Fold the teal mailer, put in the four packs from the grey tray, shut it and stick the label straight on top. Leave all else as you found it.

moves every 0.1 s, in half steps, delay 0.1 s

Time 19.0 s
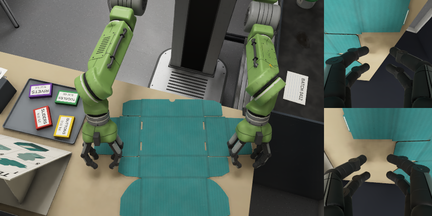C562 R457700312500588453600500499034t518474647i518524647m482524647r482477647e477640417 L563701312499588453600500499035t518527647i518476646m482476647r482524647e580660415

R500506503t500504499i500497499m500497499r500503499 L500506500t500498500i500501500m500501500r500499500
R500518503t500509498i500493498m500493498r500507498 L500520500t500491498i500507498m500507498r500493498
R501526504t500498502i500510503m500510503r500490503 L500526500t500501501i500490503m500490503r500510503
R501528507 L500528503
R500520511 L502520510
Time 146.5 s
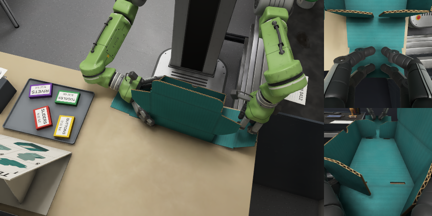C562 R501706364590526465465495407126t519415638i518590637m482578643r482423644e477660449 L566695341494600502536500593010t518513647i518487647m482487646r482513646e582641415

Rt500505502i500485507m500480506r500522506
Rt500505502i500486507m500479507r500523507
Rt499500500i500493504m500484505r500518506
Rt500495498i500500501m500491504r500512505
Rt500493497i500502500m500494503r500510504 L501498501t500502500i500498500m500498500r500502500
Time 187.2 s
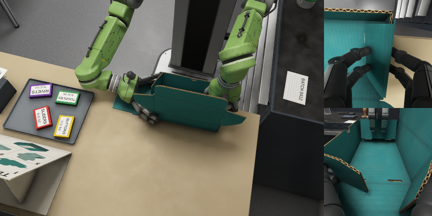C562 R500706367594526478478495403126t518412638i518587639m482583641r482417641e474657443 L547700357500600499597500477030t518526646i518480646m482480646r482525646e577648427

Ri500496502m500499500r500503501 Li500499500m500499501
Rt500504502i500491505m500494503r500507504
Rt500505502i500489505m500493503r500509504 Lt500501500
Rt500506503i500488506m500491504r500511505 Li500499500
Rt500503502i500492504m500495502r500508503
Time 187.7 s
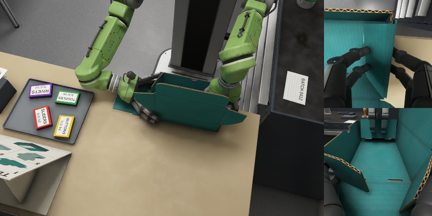C562 R500706367594526478478495403126t518415639i518584641m482579643r482419642e474657443 L547701357500600499597500477032t518527647i518479646m482478646r482526646e577648427

Rt500501501i500497502m500499501r500505502 Lm500499500
Rt500499500i500501500m500501500r500503501 Lr500499500
Rt500498499i500502499m500502499r500501500
Ri500502499
Rt500499499i500499500m500503499r500501500
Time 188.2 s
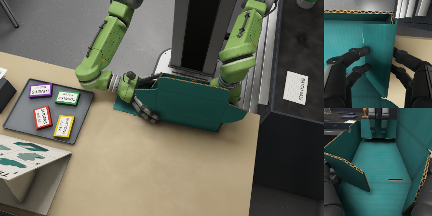C562 R500706367594526478478495402126t518415640i518583641m482578643r482420642e474657443 L547701357500600499597500477034t518528647i518478646m482478647r482527646e577648427

Ri500499500r500500501
Rm500502499
Rt500499500m500501499r500500501
Ri500499501m500501499r500501500
Rt500499500
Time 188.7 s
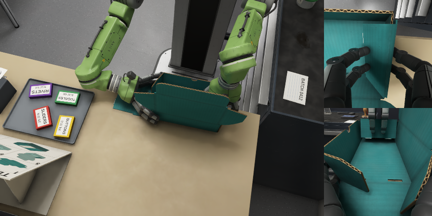C562 R501706367594526478478495402126t518414639i518585640m482581642r482417642e474657443 L547701357500600499597500477034t518528647i518478646m482477647r482527646e577648427

Rm500501499 Lt500498500i500501501m500502500r500498500
L503502500t500492498i500510497m500511497r500488497
Ri500499501 L506506500t500484495i500522492m500522492r500477493
Rm500501500 L507508499t500478491i500530485m500530485r500468486
Rt500501500i500498501 L507508499i500522490m500523489r500473488
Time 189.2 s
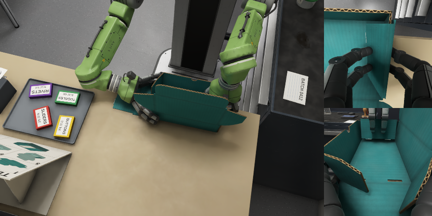C562 R500706367594526478478495403126t518412639i518586639m482582641r482417641e474657443 L548701357500600499597500477020t518522645i518486644m482485644r482521645e577649427

Ri500496502m500500501 L507506499t500483494i500518492m500519491r500474489
L508504500i500518492r500477490
Rt500502501i500494503m500496501r500505502 L510506498t500487496m500520491r500478491
Rt500504502i500491504m500493503r500508504 L511508500t500488495i500520490m500521490
Rt500504502r500508504 L511510500
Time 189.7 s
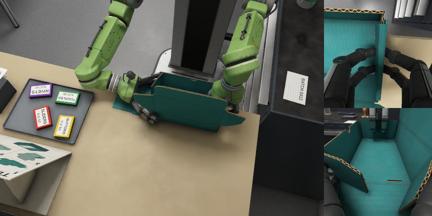C562 R500706367594525478478496403126t518413639i518586639m482582642r482417641e474657443 L550702356500600499597500477006t518513643i518491642m482490643r482512643e578649427

Rt500504502i500490505m500494503r500509504
Ri500492504 L507512501
Rt500501500i500495502m500498500r500505502
Rt500499499i500498501m500501499r500503501
Rt500498499i500500501m500502499r500501501 L507514501
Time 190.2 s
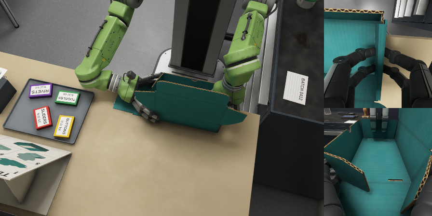C562 R501706368594526478478495403126t518417640i518582641m482577644r482420643e474657443 L550702356500600499597500477006t518513643i518491642m482490643r482512643e578649427

Ri500501500m500502499r500501500
Ri500499501m500503499 L507516501
Rt500501501i500499500m500505497r500496498
Rt500501501 L507518501i500521490m500522489r500479490
Rr500495498
Ri500500501r500498499 L507520501
Rm500501500
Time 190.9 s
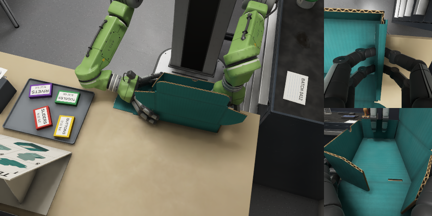C562 R500706368594526478478495402126t518415640i518585640m482584640r482415640e474657443 L550702356500600499597500477006t518513643i518491642m482490643r482512643e578649427

Rr500501500
hold
Ri500498501
Lt500486494i500523488m500524487r500477489
Ri500497501 L506518503t500483492i500528484m500529483r500472485
L506514503t500482491i500528483m500529482r500471484
L506512503
L507510501i500528483
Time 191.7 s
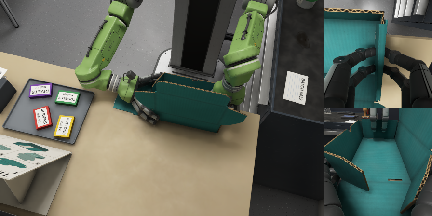C562 R500706368594526478478495403126t518415640i518584640m482585640r482415640e473657443 L550702356500600499597500477006t518513643i518491642m482491643r482512643e578649427

L507506501
L507504501
L506502503
hold
hold
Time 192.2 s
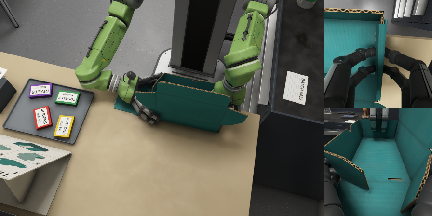C562 R501706367594526478478495403126t518415640i518584640m482585640r482415640e474657443 L551702356500600499597500477006t518513643i518491642m482491643r482512643e578649427

hold
Ri500500501
Rt500501501
hold
Ri500499500
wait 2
L500502503
L499500504
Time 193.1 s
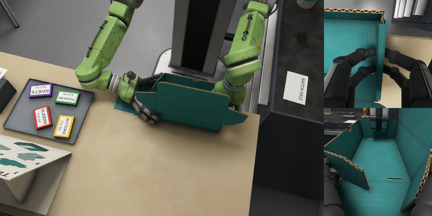C562 R501706367594526478478495402126t518415640i518584640m482585640r482415640e474657443 L551702356500600499597500477006t518513643i518491642m482491643r482512643e578649427

L496500504
L494500503
hold
Rt501502501
Ri500498501
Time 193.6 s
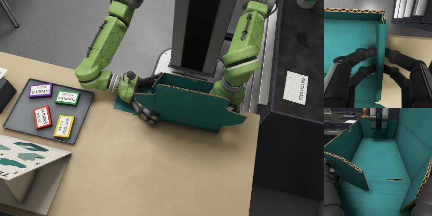C562 R500706367594526478478495402126t519415640i518586640m482585640r482415640e474657443 L550702356500600499597500477006t518513643i518492642m482491643r482512643e578649427

hold
Lt500486493i500521488m500522488r500477488
Ri500497501 Lt500495498i500508497m500508497r500492497
L499500501499502501500t500501500i500499500m500499500r500500501
Rt500502501 Lr500501500
Ri500498502 L501504501500502500500r500499499
L501510501
L501516501r500497499
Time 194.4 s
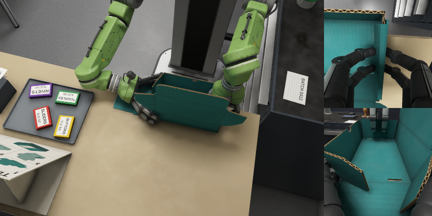C562 R500706367594526478478495402126t519415640i518585640m482585640r482415640e474657443 L550702356500600499597500476011t518516644i518489643m482489643r482516644e578649427

Rt499502501 L501518501i500502500m500502500
Ri500496502 L500518503t500498499r500496499
L500518503t500497499i500503499
L500516503m500503499r500495499
Ri500496502 L500512503i500504499
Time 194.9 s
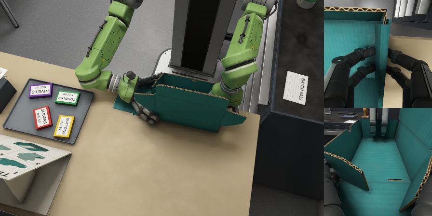C562 R500706367594526478478495403126t518415640i518585640m482585640r482415640e474657443 L550706356500600499597500476011t518516644i518489643m482489644r482516644e578651427

Lt500496499r500494499
L500506503m500503499
Li500504499
Lt500500501i500500501m500501501r500496500
Rt501502500 L501504501t500491497i500514495m500515494r500483494
Ri500496502 L503502503t500481491i500527485m500528484r500470484
Rt501502501 L503498503t500477488i500531481m500531480r500466480
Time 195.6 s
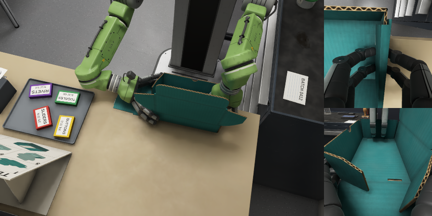C562 R500706367594525478478495403126t518416640i518585640m482585640r482415640e474657443 L550707356500600499597500476008t518514644i518491643m482491643r482514644e578651428

L503494500t500480489i500528482m500528482r500468481
Lt500481490i500527483m500527483
Lr500469482
Rt500502501 L500496503
hold
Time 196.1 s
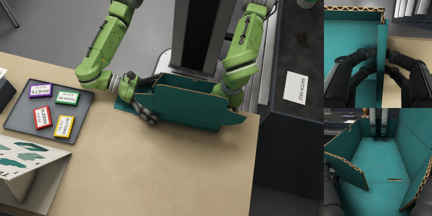C562 R500706367594526478478495403126t519415640i518584640m482585640r482415640e474657443 L550706356500600499597500476003t518512643i518493642m482493642r482512643e578651428

Rt499502501
hold
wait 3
Rt500502502 L499502501500500497500
L499504501499500496500
L500504503499500496500
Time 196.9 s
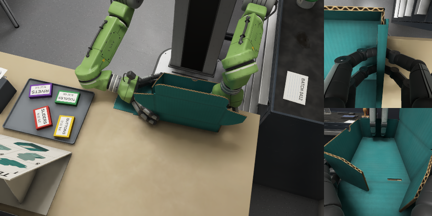C562 R500706367594526478478495403126t518415640i518584640m482585640r482415640e474657443 L550706356501600499597499476003t518512643i518493642m482493642r482512643e578651428

L499504504499500493500
Ri500497502 L499504504498500490500
L499504504497500489500
L499506504496500487500
Rt501503501e500498497 L500506503497500486500e489510497
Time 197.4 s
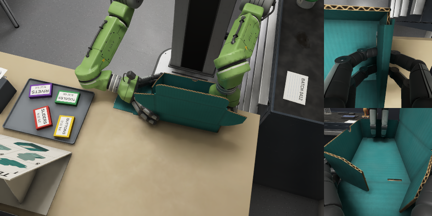C562 R500706367594525478478495402126t518415641i518585640m482585640r482415640e474657443 L550707356509600497597491476003t518513643i518494642m482494642r482512644e576651427

L500506503497500486500
L500508503497500486500i500525484m500526484r500468481
Rt500503501 L500508503497500486500
L501508504498500487500t500479489i500525485m500525485
Ri500495503 L503508503500500492500
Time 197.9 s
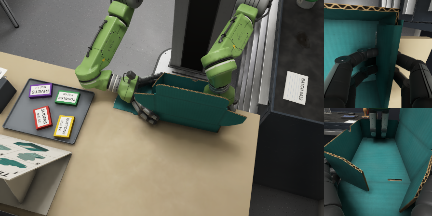C562 R500706368594525478478495403126t519416640i518585640m482585640r482415640e474656443 L550707356521598493595478477003t518513644i518494641m482494642r482513644e573652427

L503508503
hold
Rt500502501 Li500524486m500524486r500467479
Lt500481490i500521488m500521488r500470482
L503510503t500484492i500517492m500517492r500474486
L504512501t500487493i500514494m500513494r500477488
Ri500494502 L504514501t500488495i500511496m500511496r500479490
L504514504t500489495i500509497m500509497r500481491
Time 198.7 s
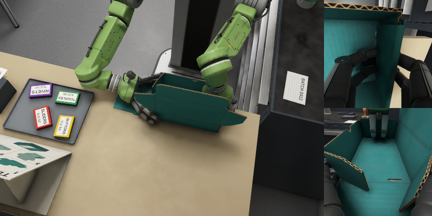C562 R500706368594525477478495403126t519416640i518585640m482585640r482415640e474656443 L550707356524597493594475477004t518514644i518494641m482494642r482514644e573652426

Rt500501501 L504516504t500490496i500508498m500508498r500482492
L504518504i500507498m500507498r500483492
L504520504i500506499m500506499
Ri500497502 Lt500492497i500508497m500509496r500485494
L504522504t500493497r500486494
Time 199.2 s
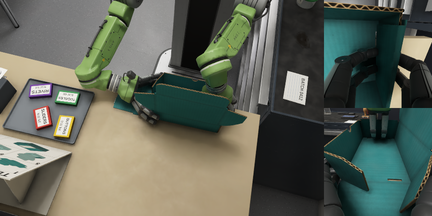C562 R500706368594525478478495403126t519415640i518583640m482585640r482415640e473656443 L550707356524597492594474477004t518514644i518494642m482494642r482514644e573652426

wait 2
Ri500497502 Li500506498m500507498
L506520503
hold
Lt500494498i500504499m500505499r500489496
Lt500498500i500502500m500502500r500496499
L506518503t500501500i500499500m500499500r500501500
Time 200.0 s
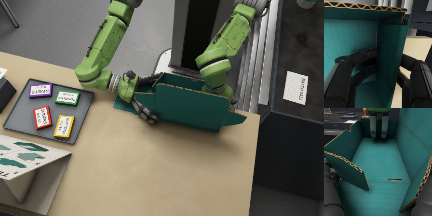C562 R500706368594525478478495403126t519415640i518585640m482585640r482415640e473656443 L550708356525597492594474477004t518516644i518495640m482495641r482515644e572652426

L506514503t500501500
Rt499502501 Li500499500m500499500
L504502504
hold
hold
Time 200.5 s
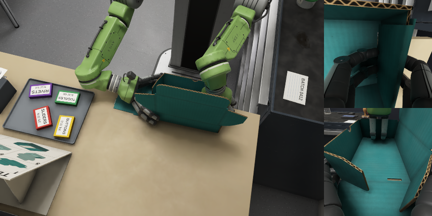C562 R501706367594526478478495403126t518415640i518584640m482585640r482415640e474656443 L550709356525597493594475477008t518518645i518494640m482494641r482517645e573653427

L503500503
Lt500499499m500499501
Rt501502501
hold
Lr500498500
Lt500502500i500497501m500496501r500501500
Lt500503499m500495501
Ri500498501 Lt500503500i500496501r500502499
Lt500500501m500496501
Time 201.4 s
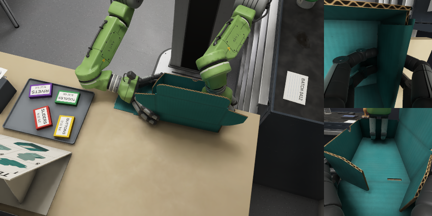C562 R501706367594526478478495402126t519415640i518584641m482585640r482415640e474656443 L550709356525597493594474477011t518520644i518492641m482492641r482518645e573653427

Rt500503500 Lt500498501m500496502r500501500
Lt500498500i500497501
Lm500496502
Rt500501501 L500500503i500497501
L500496503
L500494500m500496502
L500494500i500500501
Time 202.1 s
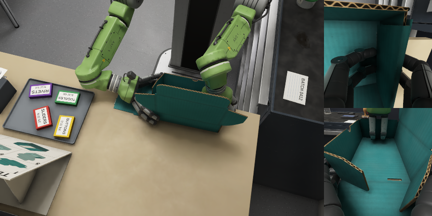C562 R501706367594526478478495403126t519416640i518585640m482585640r482415640e474656443 L550709356525597493594474477013t518518644i518489641m482489642r482519645e573652427

L501496501i500502500m500499501
Lt500502501i500495502m500495502r500501501
Lt500504501i500491503m500493502r500503501
Lt500503501i500491503m500492502
L501498501t500503501i500492502m500490503r500503501
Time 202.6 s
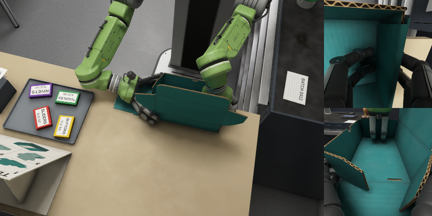C562 R501706367594526478478495403126t519416640i518585640m482585640r482415640e474656443 L550708356525597493594474477020t518521645i518485644m482485644r482521645e573652427

Rt499501501 L501496501501500507500t500505501i500488503m500486503r500505501
L504492501502500513500i500487503m500485503
L506490500504500516500i500488503m500485503
L507486499506500517500i500490502m500489502
Rt500502502i500497502 L510476498504500521500t500501500i500499500m500499500r500501500
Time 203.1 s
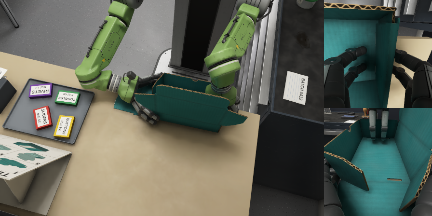C562 R501706367594526478478495402126t518415640i518585640m482585640r482415640e474656443 L550706356516599496596484476040t518526646i518470647m482468647r482526646e574652427

L511464500506500525500i500504499m500505499
L508452500506500520500m500507499
Rt501502501 L506442500502500510500
Rt501503501 L503438500501500504500
L501444501
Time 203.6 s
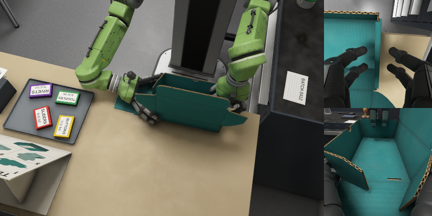C562 R501706367594526478478495402126t518415641i518585640m482585640r482415640e474656443 L552694356500600499597500476038t518527646i518473647m482472647r482526646e578647427

L508464500
L518486498
Ri500496501 L523496497
L521498496
L513498498
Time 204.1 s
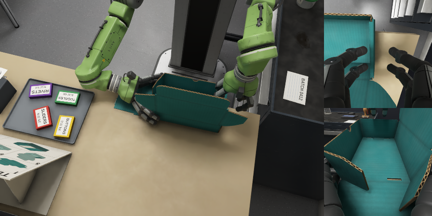C562 R501706367594526478478495402126t519415640i518584640m482585640r482415640e474656443 L555688355499600499597500476038t518527646i518473647m482473647r482526646e579643426

L504498501
hold
hold
L503506500
Ri500498501 L507514499500502500500
Rt500502500 L506514500
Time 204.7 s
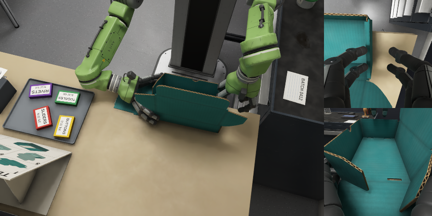C562 R501706367594526478478495402126t519415641i518584640m482585640r482415640e474656443 L557689354500600500597500476038t518527646i518473647m482473647r482526646e579643426

Ri500498502 L503514500
L501514501
Rt499502501i500498502 L501516501
L503520503
L504524501
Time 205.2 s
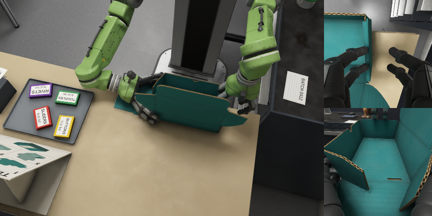C562 R501705368594526478478495403126t518417640i518585640m482585640r482415640e474656443 L557691354499600499597501475037t518527646i518474646m482474646r482526646e580645426

Rt500501501 L506526503m500499501
Rt500500501 L506524503i500498502
Lm500498502
Li500497503
Rt500501500i500497501 Lm500497502
Lm500497502
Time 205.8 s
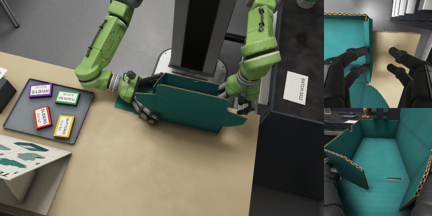C562 R500706368594526478478495403126t518416641i518585641m482585640r482415640e473656443 L557692354498600499597502475036t518527646i518475645m482474645r482526646e580645425

Rt501501500 Li500496503m500497502
Lm500496503
L504518504i500496504
L504506504
L503492503i500495503
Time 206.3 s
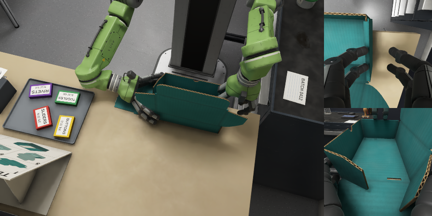C562 R501706368594526478478495403126t519416640i518584641m482585640r482415640e473656443 L557691354498600499597502475037t518527646i518474647m482474647r482526646e580644425

Ri500499501 L503480503
Rr500501501 L501474504i500498500m500499500
L501484504499500499500i500502498m500502498
L501494504i500503498
Rt499501500
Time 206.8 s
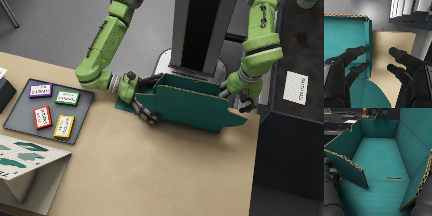C562 R501706367594526478478495402126t519416640i518584641m482585640r482415640e474656443 L557688354499600499597500475040t518527646i518471648m482471648r482526646e580642425

Ri500499500
L494496503t500505500i500496499m500495500r500505500
Rt500500501 L482488510499502499500t500510500i500490499m500490500r500511500
L468486516499502496500t500515500i500485500m500485500r500515500
L461494520499502496500t500517500i500482500m500483500r500517500
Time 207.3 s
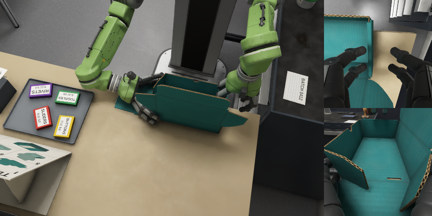C562 R501706367594526478478495402126t518416640i518584640m482585640r482415640e474656443 L556686355500600499597500475047t518532646i518469646m482469646r482531646e579642426

Rr500501500 L459508522496502496500t500517500i500482500m500482500r500518500
L459520522493500496500t500516500i500483500m500483500r500517500
L463532520491500497500t500510500
L473546513490500499500
L485560510493500499500
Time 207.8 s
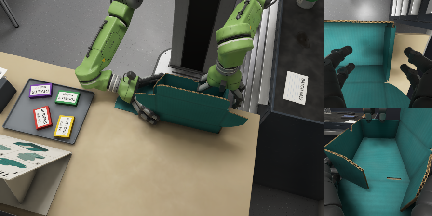C562 R501706367594526478478495402126t518415641i518584640m482585640r482416640e474656443 L545690360504600494596494474097t518557647i518444647m482444647r482556647e576644430

L494568506
Ri500500501 L500562503
Rt501501500r500499500 L503544503
L503528503
Ri500499500 L503522503499500501500
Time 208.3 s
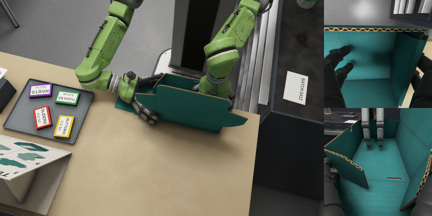C562 R501706367594526478478495402126t518415641i518585640m482585640r482416640e474656443 L543706361505599491596493474100t518558647i518442647m482442647r482558647e576652432

Rt500501500 L501518501
L501518501
Rt500499500 Le500516503
Ri500498501 L503516503
hold
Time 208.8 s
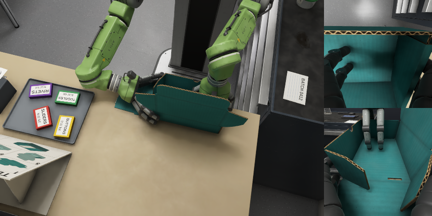C562 R501706368594526478478495402126t519416640i518586640m482585640r482415640e473656443 L542707360502600492596496474100t518558647i518442646m482442647r482558647e577653432

Ri500498501
Rt499496497i500502498m500504497r500496497 Li500500502
Rt499491492i500509493m500510493r500491493
Rt500492493i500511492m500509494
Ri500507495
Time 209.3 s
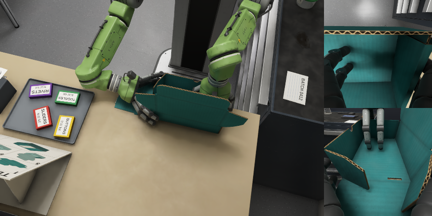C562 R501706368594526478478495402126t518409635i518590636m482590636r482410636e473656443 L543707360502600492596496474100t518558647i518442646m482442647r482558647e577653432

hold
Ri500501499 Li500500502
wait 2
R493498504501502504500
R472494514506506511500i500502499
R455492523510508518500
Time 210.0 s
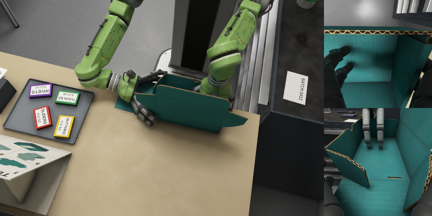C562 R499705368593528477477495403126t519406633i518593634m482594634r482407634e474656444 L542707360501600492596496473100t518558647i518442647m482442647r482558647e577653432

R449488526513510521500 L501516507496500493500
R459488522511508517500 L502518510
R480494511 L500518511499502493500
R496498501501500501500 L500520511
L503520511
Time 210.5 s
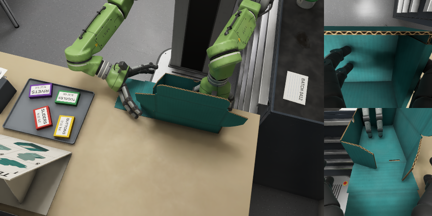C562 R490704373587542474471500404126t519406633i518594633m482594634r482407634e474655452 L542707361501600491596497473098t518558647i518444647m482442647r482558647e577653433

Li500497500
hold
hold
L504518516i500496501
R501500501 L506518520i500496501
L504518521
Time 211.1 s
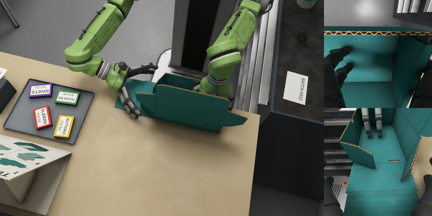C562 R490704373587542474472500404126t519406633i518594633m482594634r482407634e474655451 L542707361501600491596497473099t518558647i518443646m482442647r482558647e577653433

L506516520
hold
L503516511
Li500501501
hold
